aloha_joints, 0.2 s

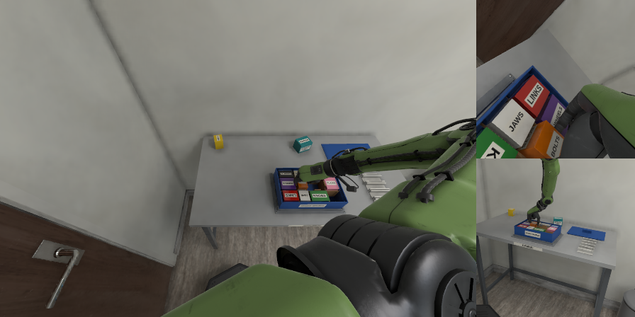R joints -57 94 94 23 34, 341 -442 86, 23 -11 -97, 44 90 0, 22, tips 15 20 125, 15 72 126, 6 44 66, -10 42 59. Torso joints 806. Base. Head -25 52. Camera 118 -32 734, 56 -26 -79, -42 -91 0
[-1.002, 1.649, 1.633, 0.406, 0.585, 0.23, 0.015, 0.020, 0.125, 0.015, 0.072, 0.126, 0.006, 0.044, 0.066, -0.010, 0.042, 0.059, 0.806, 0.000, 0.000, 0.000, -0.438, 0.909]

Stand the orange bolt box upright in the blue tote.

[-1.003, 1.649, 1.634, 0.405, 0.585, 0.23, 0.015, 0.019, 0.125, 0.015, 0.073, 0.126, 0.006, 0.044, 0.066, -0.010, 0.042, 0.059, 0.806, 0.000, 0.000, 0.000, -0.437, 0.909]
